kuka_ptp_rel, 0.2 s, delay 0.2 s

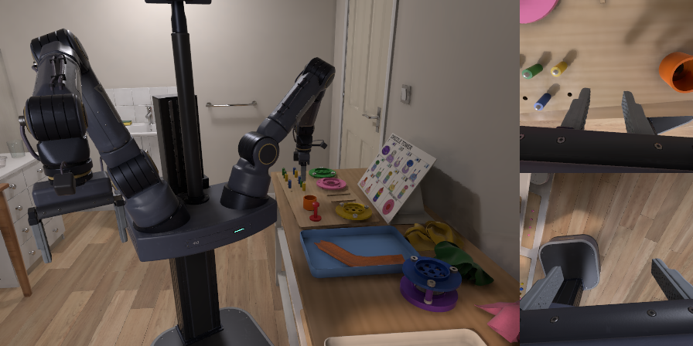R joints 3 9 -8 95 -19 73 -5, 410 -344 1099, 0 0 -100, 0 -100 0, 110. L joints 91 27 -39 107 44 42 -99, -133 536 874, 0 -1 -100, 83 -56 0, 39. Torso joints 548. Base. Camera 1014 -330 1410, -82 46 -34, 50 87 -3

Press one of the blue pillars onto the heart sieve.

L: PTP_REL {A1 6.13, A2 5.49, A3 0.34, A4 -8.02, A5 1.47, A6 4.43, A7 1.31}
L: GRIP(32.9)
